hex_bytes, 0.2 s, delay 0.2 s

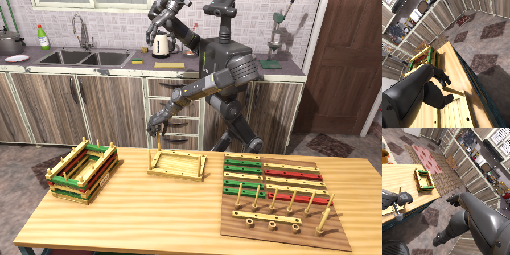R -125 304 1197, 0 100 0, -89 0 -46, 96, tips 15 -12 123, 21 106 124, 4 106 125, -13 107 122, -28 104 102. L -143 684 1010, -2 100 -4, 100 2 5, 24, tips 14 -26 124, 24 -65 125, 6 -66 125, -10 -41 61, -21 -40 56. Base. Camera 806, 1 54 84, 100 -2 0

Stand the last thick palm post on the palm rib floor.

8008008008008008000008008008008008008008008008008008008008008008007FF8007B2800800800B1680080080080080080080080080080080180C800800800800800800
